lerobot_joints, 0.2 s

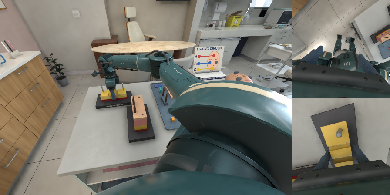R joints 84 43 -94 54 -89 82 -37, 584 -386 938, 0 0 -100, 75 -66 0, 68. L joints 151 33 -90 94 -32 115 -105, 257 131 1387, 0 0 -100, 0 -100 0, 110. Torso joints 439. Base. Head -52 40. Camera 82 -67 1377, 47 -60 -64, -79 -62 0
{"right_j1.pos": 84.4, "right_j2.pos": 42.9, "right_j3.pos": -93.6, "right_j4.pos": 54.2, "right_j5.pos": -89.0, "right_j6.pos": 81.6, "right_j7.pos": -37.0, "right_grip.pos": 62, "left_j1.pos": 151.5, "left_j2.pos": 33.4, "left_j3.pos": -90.0, "left_j4.pos": 94.2, "left_j5.pos": -31.9, "left_j6.pos": 115.3, "left_j7.pos": -104.9, "left_grip.pos": 100, "t1.pos": 439.3, "forward.pos": 0.0, "left.pos": 0.0, "turn_left.pos": 0.0, "pan.pos": -51.9, "tilt.pos": 39.9}

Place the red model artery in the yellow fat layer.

{"right_j1.pos": 85.0, "right_j2.pos": 43.1, "right_j3.pos": -93.5, "right_j4.pos": 54.6, "right_j5.pos": -89.0, "right_j6.pos": 82.3, "right_j7.pos": -36.9, "right_grip.pos": 62, "left_j1.pos": 151.5, "left_j2.pos": 33.4, "left_j3.pos": -90.0, "left_j4.pos": 94.2, "left_j5.pos": -31.9, "left_j6.pos": 115.3, "left_j7.pos": -104.9, "left_grip.pos": 100, "t1.pos": 439.4, "forward.pos": 0.0, "left.pos": 0.1, "turn_left.pos": 0.0, "pan.pos": -51.9, "tilt.pos": 39.9}
